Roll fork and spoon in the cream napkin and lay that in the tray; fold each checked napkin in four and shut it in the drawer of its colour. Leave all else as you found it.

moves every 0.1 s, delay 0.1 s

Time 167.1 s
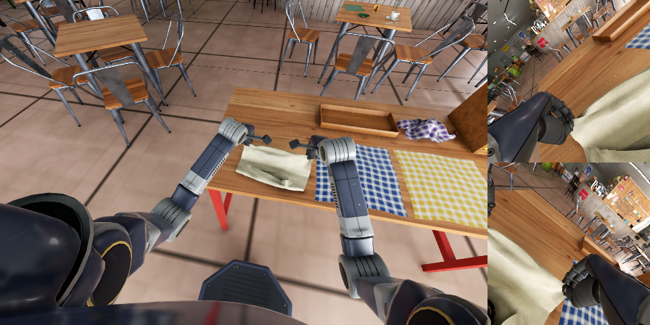C555 R559635355502600509523491597000t517545622i521557626m504554624r487551622l472553610e568623258 L501641376502600509472509404000t516451620i521440625m504444624r487446622l472443609e446621289 E512554

hold
hold
hold
hold
hold
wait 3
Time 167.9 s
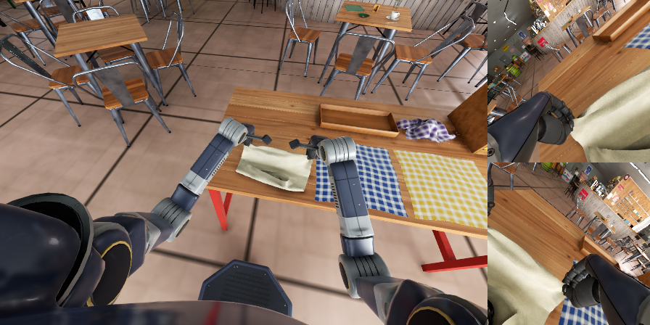C555 R559635355502600509523491597000t517545622i521557626m504554624r487551622l472553610e568623258 L501641376502600509472509404000t516451620i521440625m504444624r487446622l472443609e446621289 E512554

hold
hold
hold
hold
hold
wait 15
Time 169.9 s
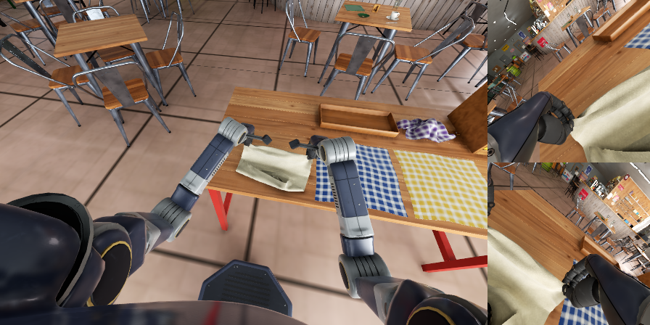C555 R559635355502600509523491597000t517545622i521557626m504554624r487551622l472553610e568623258 L501641376502600509472509404000t516451620i521440625m504444624r487446622l472443609e446621289 E512554

hold
hold
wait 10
R498499494501500500500 L499498495501500500500
R496498489503499499500 L497497491502501499500
R495497485504499499500 L496496487503501499500
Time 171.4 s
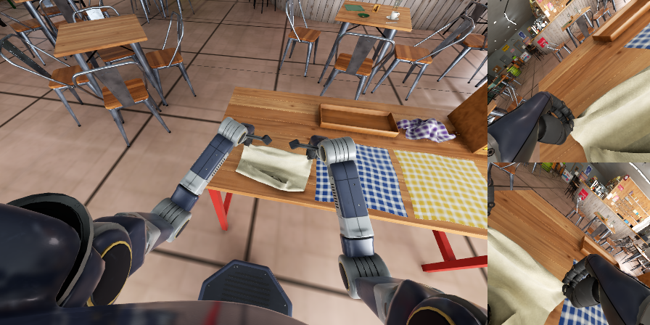C555 R559635354502600510522490597000t517545622i521557626m504554624r487551622l472553610e567625255 L500641374502600509472510404000t516451620i521440625m504444624r487446622l472443609e445622287 E512554

R495497483504499499500 L496496484504501499500
R496497482504499499500 L495496483505501499500
R496497481504499499500 L495496483504501498500
R495498481504498499500 L495497483504502498500
R495499482504498499500 L495499483504502499500
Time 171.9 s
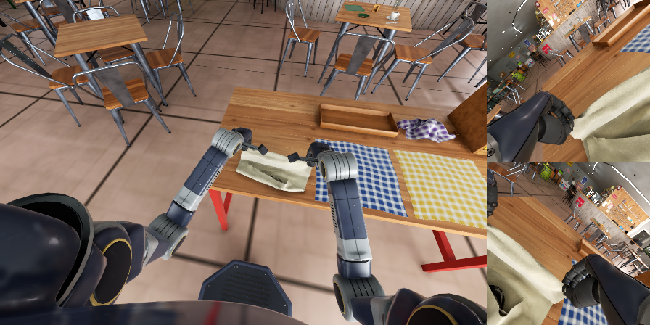C555 R557634345504598518520482596000t517545622i521557626m504554624r487551622l472553610e561628243 L498639367506598517470518406000t516451620i521440625m504444624r487446622l472443609e444626275 E512554

R495501482504499499500 L495501484504501499500
R495504483505499499500 L496502484504501499500
R495507483505499499500 L495505484505501499500t502485493
R495509482505499499500 L495507484505501498500
R495512482505499499500 L495509484505501498500
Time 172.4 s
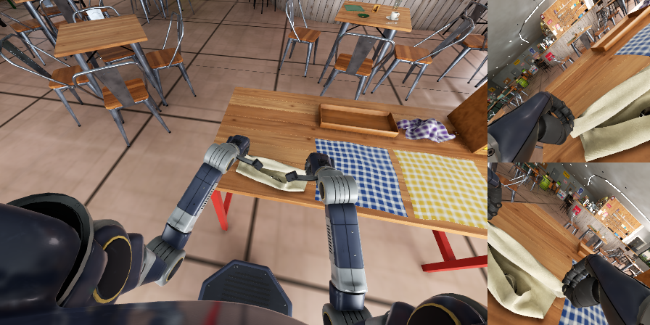C555 R554636336505596526517473595000t517545622i521557626m504554624r487551622l472553610e551630227 L496640359508596525469526409000t516450620i521440625m504444624r487446622l472443609e444630260 E512554

R495513483504499499500 L494509485505501498500i499517494l500501500
R495513484504499499500 L495510486504501499500t502485492
R496513486504499499500 L496510487503501499500
R497514487504499500500e478491476 L497511488503501499500r500501500
R496515488504499500500 L497511489504501498500
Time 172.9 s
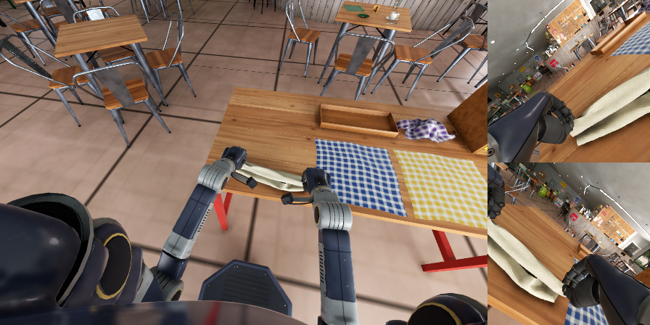C555 R552643329506594534515466593000t517545622i521557626m504554624r487551622l472553610e538626211 L494646352511594532468534412000t516450620i521440626m504444624r487446622l472444609e447629244 E512554

R496515490504498500500 L496511489504501498500
R497516490503498499500 L496512490503501499500t502484492
R498516490503499499500 L497513491503501499500
R498515491503499500500 L498512492m500505498
R497511493503499500500 L497510493502500499500
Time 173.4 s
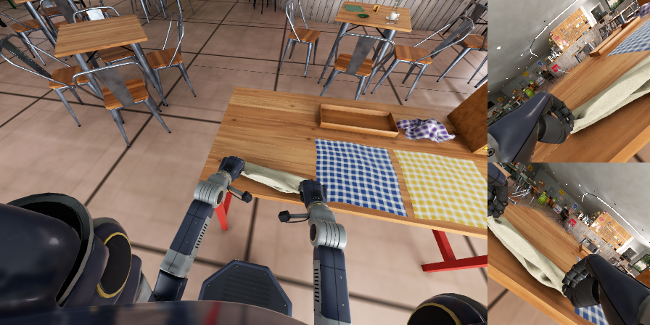C555 R550651324505591540512460591000t517545622i521557626m504554624r487551622l472553610e534621202 L492652347514592538467540415000t516450620i521440626m504443624r487447622l472444609e449627233 E512554

R498508495 L498507494i499518493l501501500
R499504497 L499504496501500500500
hold
R500500499 Li500518493
hold
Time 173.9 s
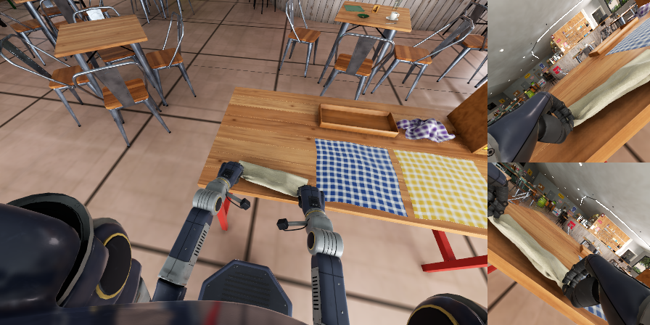C555 R550654322505591542512458590000t517545622i521557626m504554624r487551622l472553610e533620201 L491655345515591539467542415000t516450620i520439626m504444624r487447622l473445609e450626230 E512554

hold
hold
hold
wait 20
R499502500498500500500 L500502499498500501500
R499505500495500501500 L500504499495500502500
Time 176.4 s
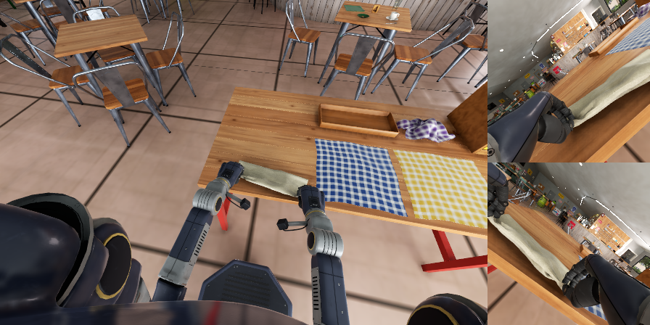C555 R550655322505591541512459590000t517545622i521557626m504554624r487551622l472553610e533620201 L491655345514591538467541415000t516450620i521440626m504444624r487447622l473445609e450627231 E512554

R500505500494500501500 L500505499495500502500
R501504500495500500500m500497499 L499504499496500502500
R500502499t500507497i499491497m500499500r500502500l500502500 L499501498497500501500t501491496i500514495m501503499r500499500l499498500
R499500498t499497501i499498499m500503501r500507500l501506500 Lt500506502i500506498m500498501r500495500l499494500
R499498497t499484502i500508499m500511501r500510500l500511500 L500498498t499520503i500496499m500491501r500489500l499489500
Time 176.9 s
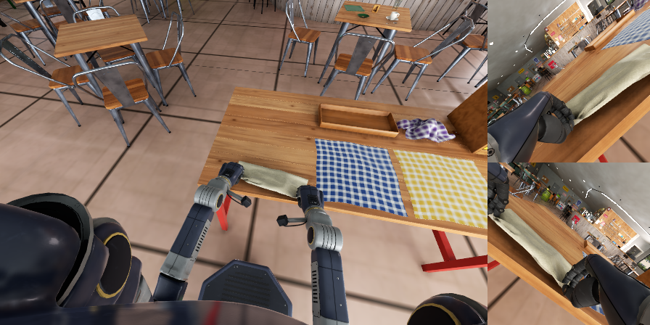C555 R550657322505594534512465593000t516544622i521557626m504554624r487553622l472555610e534622203 L491657345512594532466534412000t517451621i522440626m504444624r487445622l472443609e449627233 E512554

R500497497t499488502i500503499m500507501l499507500 L499497497t498517504i499500499m500495501r500493500l500494500
R500498497t499483502i500512501m500512501r500509500l500508500 Lt499522502i500489500m500489500r500488500l499489500
R499498498t499488501i500510501m500510501r500510500l500511500 L500498498i500490500m500491500r500490500l501491500
Rt500491500m500508500r500510500l500509500 Lt500509500i500491500l501491500
R500499499r500507500l500507499
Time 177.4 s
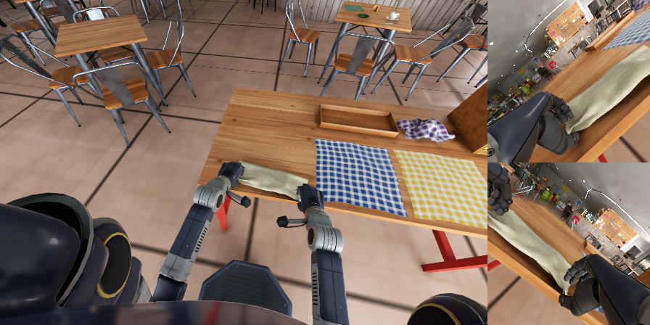C555 R549656321505594534512465593031t515524625i521570626m504570626r487569622l472571610e533621203 L491656344512594532466534412032t515477624i521430625m504430625r487429622l472428610e449627232 E512554

hold
Rl501502500
R500499499t500499500i500501500m500502500r500501500l501502500 L499499499t500501500i500499500m500499500r500499500l500499500
R500495498 L499495498
R501491497t500498500i500502500m500502500r500502500l500502500 L498491497t500502500i500498500m500498500r500498500l500498500
R501489497 L497488497
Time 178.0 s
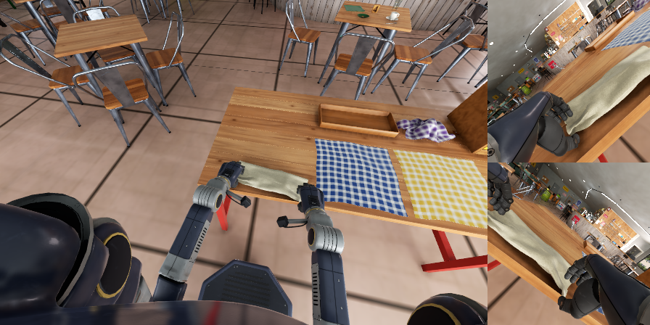C555 R550655321505594534512465593035t515522624i521572626m504573625r487572622l473575609e533621202 L491655344512594532466534412035t515478624i521428625m504428625r487428622l473426610e449627232 E512554

R501488498t500497500i500502500m500502500r500502500l500502500 L497487498t500502500i500498500m500498500r500498500l500498500
R500486501498500501500i500502500 L496486500499500500500
R500486504497500501500t500497500i500503500m500502500r500502500l500502500 L494485502498500501500t500502500i500498500m500497500r500497500l500497500
R501485509495501501500r500502500l500502500 L492485504496500502500m500498500
R501485513493502501500t500498500i500502500m500502500r500503500l500503500 L491484505495500502500t500503500i500498500m500497500r500497500l500497500
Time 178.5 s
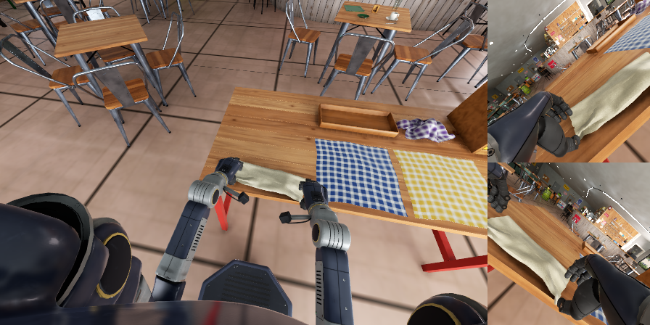C555 R550648322504595531512469594041t515519624i521575626m504575625r487575622l473577609e536624207 L488648344511595530466532412041t515481624i521425625m504425625r487424622l472422610e449628236 E512554

R501484516492502501500r500502500l500502500 L491483506494500502500
R501485516491502502500t500498500i500502500m500503500r500502500l500502500 L490483507493500503500t500503500i500498500m500498500r500498500l500498500
R501486516490503502500 L490485507493500503500i500498500
R501487515491503501500t500497500i500503500m500502500r500502500l500502500 L491486506493500503500t501502500i500497500m500498500r500498500l500498500
R501490512493502501500r500502500 L493488504494500502500
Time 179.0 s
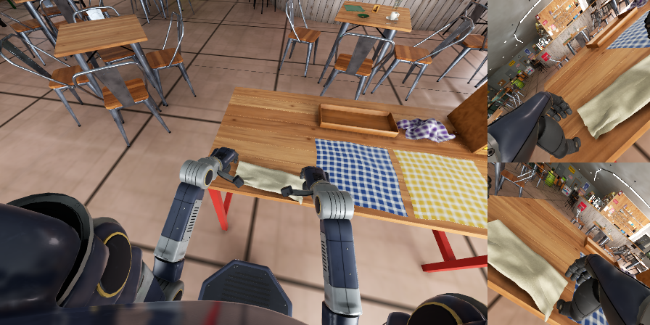C555 R551640330503599515518485597047t515516624i521578626m504578625r487578622l472580609e553630230 L483640347507598518464519409047t514484624i521422625m504422625r487422622l472420610e446630251 E512554

R500492508495501501500m500501500 L495491502496500501500
R500495504 L497495501t500501500
hold
hold
hold
